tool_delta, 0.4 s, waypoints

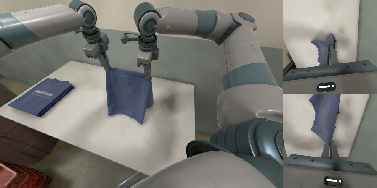R 34 336 438, 7 98 20, 31 -21 93, 5. L -189 337 509, 6 98 19, 30 -20 93, 7. Base. Head -28 47. Camera 1470, 0 73 68, 100 0 0

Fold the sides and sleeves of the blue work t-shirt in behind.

R500508461500500500495 L501509460500500500498 B500500500
